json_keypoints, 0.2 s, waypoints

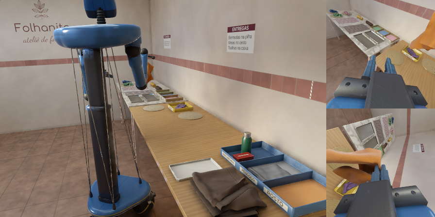R 635 -63 534, 82 33 -47, 44 18 88, 6. L 492 266 407, 90 -24 -37, -26 -97 0, 29. Base. Camera -1526 -1025 720, 90 33 -28, 33 -94 -4
{"right": {"points": [537.3, -102.6, 590.4, 629.6, -65.2, 522.3, 641.1, -60.5, 545.6]}, "left": {"points": [384.8, 295.1, 451.4, 486.0, 242.4, 406.7, 498.8, 290.2, 406.8]}, "base": [0.0, 0.0, 0.000]}

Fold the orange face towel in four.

{"right": {"points": [537.2, -102.4, 590.2, 629.5, -65.1, 521.9, 641.4, -60.1, 546.1]}, "left": {"points": [384.8, 295.3, 451.5, 486.0, 242.6, 406.7, 498.8, 290.4, 406.8]}, "base": [-45.7, -31.7, -0.002]}
